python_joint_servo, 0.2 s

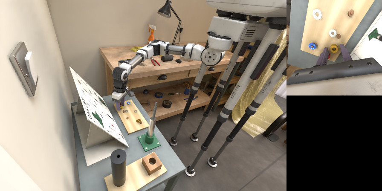R joints 56 83 -101 98 -98 80 -96, 748 -61 31, 0 0 -100, 66 75 0, 39. Torso joints 628. Camera 860 576 593, -30 -75 -59, -95 31 9
arm.servo_j([0.983, 1.456, -1.763, 1.710, -1.707, 1.398, -1.668])
arm.gripper.move(0.039)
torso.move(0.628)

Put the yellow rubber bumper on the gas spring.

arm.gripper.move(0.000)
